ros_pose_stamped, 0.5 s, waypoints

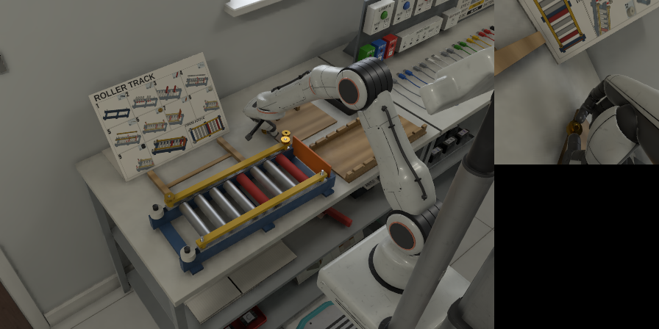R 758 -98 12, 1 -46 -89, 100 1 0, 11, tips 24 43 154, 25 87 156, 9 63 93, -14 58 82, -31 58 75. Base. Camera -252 732 1106, 58 -42 -70, -59 -81 0
pose: {position: {x: 0.7577, y: -0.0978, z: 0.0123}, orientation: {x: 0.683, y: 0.690, z: -0.167, w: 0.171}}
gripper: {position: 0.0107}
thumb: {thumb_x: 0.0242, thumb_y: 0.0430, thumb_z: 0.1543}
index: {index_x: 0.0249, index_y: 0.0874, index_z: 0.1564}
middle: {middle_x: 0.0089, middle_y: 0.0626, middle_z: 0.0929}
ring: {ring_x: -0.0140, ring_y: 0.0582, ring_z: 0.0825}
little: {little_x: -0.0305, little_y: 0.0578, little_z: 0.0748}
base: {forward: 0.0000, left: 0.0000, turn_left: 0.000}

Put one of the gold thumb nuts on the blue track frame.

pose: {position: {x: 0.7577, y: -0.0975, z: 0.0303}, orientation: {x: 0.683, y: 0.690, z: -0.167, w: 0.171}}
gripper: {position: 0.0000}
thumb: {thumb_x: 0.0243, thumb_y: 0.0460, thumb_z: 0.1535}
index: {index_x: 0.0249, index_y: 0.0837, index_z: 0.1550}
middle: {middle_x: 0.0089, middle_y: 0.0634, middle_z: 0.0919}
ring: {ring_x: -0.0144, ring_y: 0.0595, ring_z: 0.0815}
little: {little_x: -0.0299, little_y: 0.0576, little_z: 0.0748}
base: {forward: 0.0000, left: -0.0002, turn_left: 0.000}
